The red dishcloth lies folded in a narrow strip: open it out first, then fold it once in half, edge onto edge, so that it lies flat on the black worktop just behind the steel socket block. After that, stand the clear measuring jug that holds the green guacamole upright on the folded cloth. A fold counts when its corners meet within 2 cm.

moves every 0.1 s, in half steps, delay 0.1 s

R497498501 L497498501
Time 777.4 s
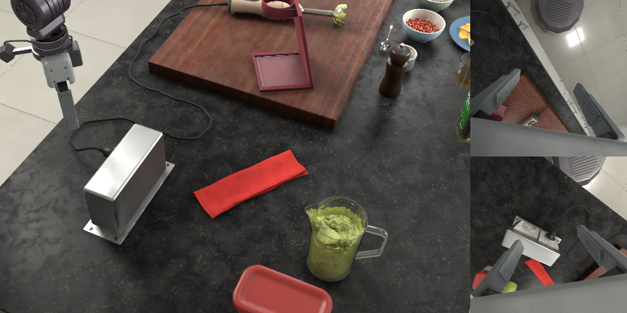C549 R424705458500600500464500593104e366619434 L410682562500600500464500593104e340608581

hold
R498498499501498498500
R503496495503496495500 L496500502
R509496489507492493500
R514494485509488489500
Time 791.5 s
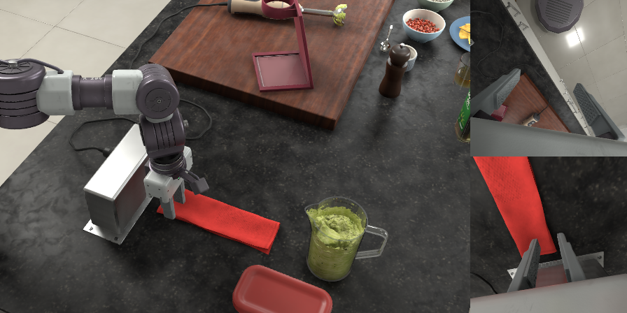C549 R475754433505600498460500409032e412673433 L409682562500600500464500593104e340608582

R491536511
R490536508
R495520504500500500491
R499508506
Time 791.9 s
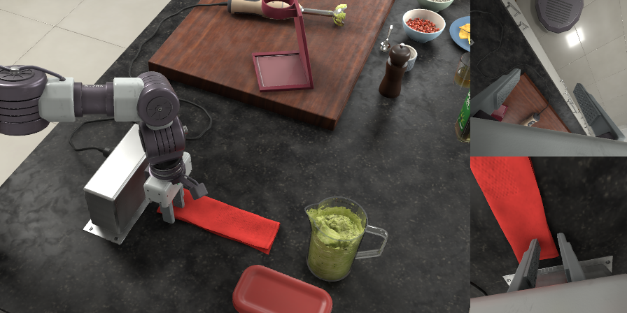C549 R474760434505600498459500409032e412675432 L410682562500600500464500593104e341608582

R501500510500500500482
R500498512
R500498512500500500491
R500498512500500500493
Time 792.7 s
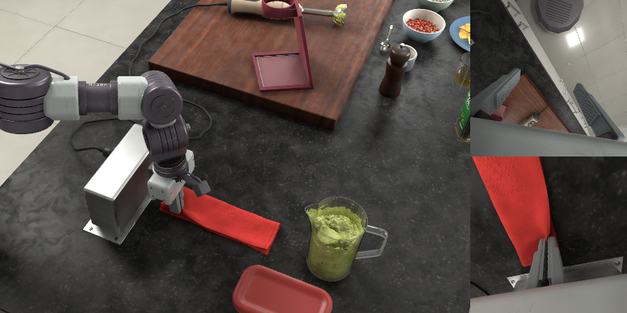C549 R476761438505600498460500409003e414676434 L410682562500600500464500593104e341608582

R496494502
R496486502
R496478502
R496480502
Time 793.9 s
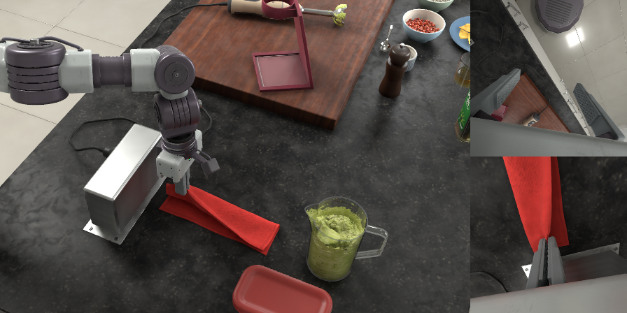C549 R479753445500600492460493409003e419671445 L410682562500600500464500593104e341608582

R521498553485500505500e536514616
R525508551486500496500
R528516546484502488500
R527530540485502486500
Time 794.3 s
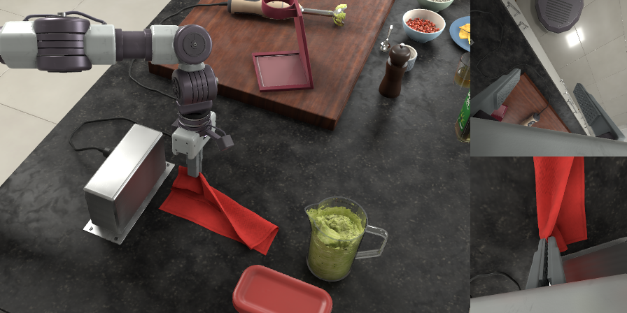C549 R485753455499598482459484410003e425672464 L410682562500600500464500593104e340608582

R523536535486502489525
R512520522
R503496514496500495500
R498484508499500497500
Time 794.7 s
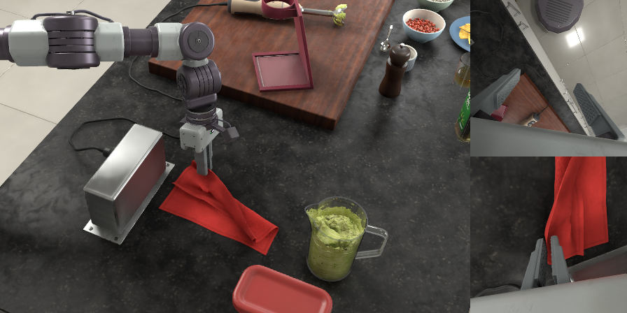C549 R489759461505597474457479412015e427676472 L410682562500600500464500593104e340608582

R499480506501500498510
R508460491504502490500
R518438471507506481500
R523442436511510474500
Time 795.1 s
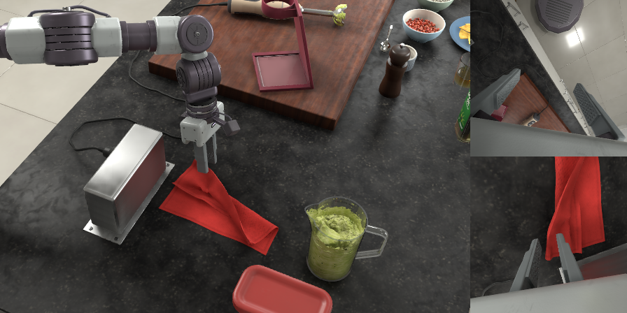C549 R491753461510597476456482412029e427673471 L410682562500600500464500593104e340608582

R527464411513512471500
R531486400507514469500
R533498401497518467503
R532508410488520469500
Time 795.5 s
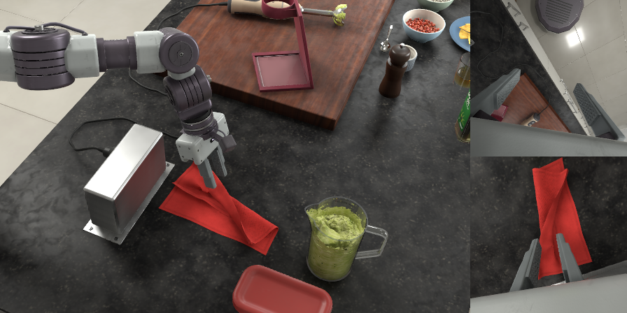C549 R498747443527594480446497416029e420668451 L409682561500600500464500593104e340608582

R529512415482520472500e492538464
R528514416479520473500e497546475
R524512419481520474500e500542481
R515508446487514483500
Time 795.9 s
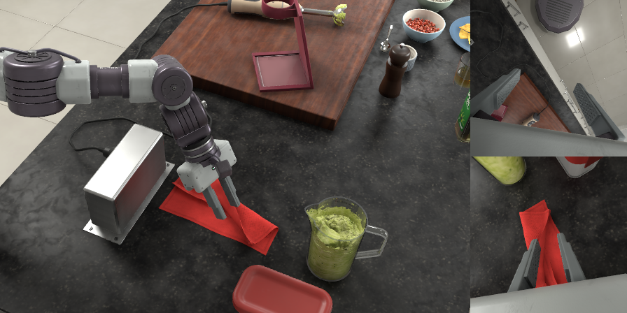C549 R504749425540585464434499425032e418674441 L410682562500600500464500593104e340608582

hold
hold
hold
R496496502
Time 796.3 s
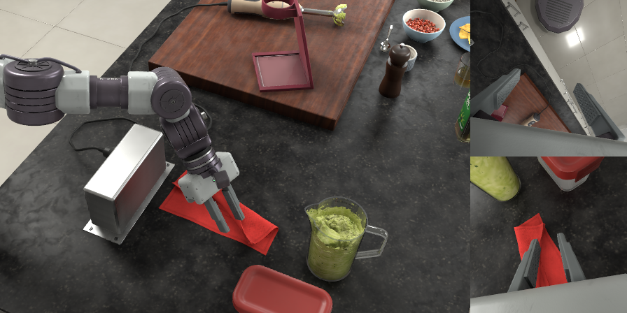C549 R506750420542581459431500428032e417677440 L410682562500600500464500593104e340608582

hold
hold
R496498500
R496496500
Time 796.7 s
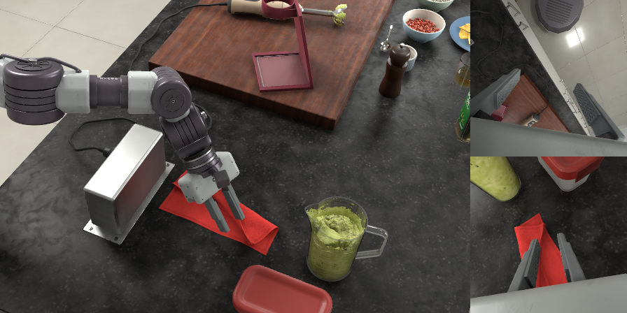C549 R506750420542581459431500428032e417677440 L410682562500600500464500593104e340608582

hold
hold
hold
R509500501493506493500
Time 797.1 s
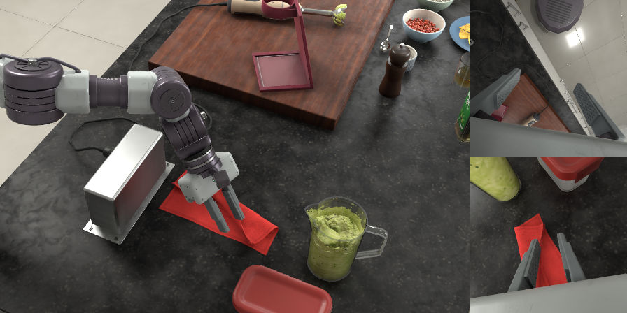C549 R506750420542581459431500428032e417677440 L410682562500600500464500593104e340608582

R522504499485512486500
R529508499481514481500
R528508496481514481500
R521518496483510485500
